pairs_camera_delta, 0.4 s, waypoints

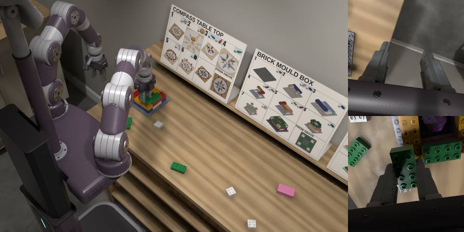R -134 -88 1867, -2 68 74, 66 -54 52, 30. L -365 -190 1920, -2 67 74, -85 -41 34, 48. Base. Camera 1448, 2 -66 -75

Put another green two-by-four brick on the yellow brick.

R: position x=-27 y=-24 z=+37 rotation rx=+0.5 ry=-0.1 rz=+0.1 grip=-10 | L: position x=+0 y=+0 z=+0 | base forward=+0 left=+0 turn_left=+0.0
